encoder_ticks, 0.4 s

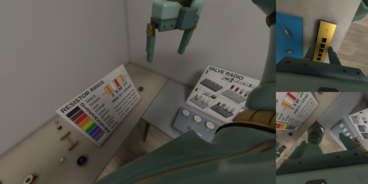R joints 130 54 -88 118 -107 135 -161, 341 -230 463, 0 0 -100, 0 -100 0, 110. L joints 84 127 -136 126 70 -51 -35, 70 489 42, 0 0 -100, -86 -51 0, 42. Torso joints 377. Base. Camera 122 -32 609, 58 -26 -77, -41 -91 0
3524,2661,1051,3391,832,3581,219,110,3006,3491,503,3486,2842,1464,1651,42,377,0,0,2048

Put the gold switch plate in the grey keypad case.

3524,2661,1051,3391,832,3581,218,110,3012,3487,494,3483,2833,1468,1658,31,377,0,0,2048
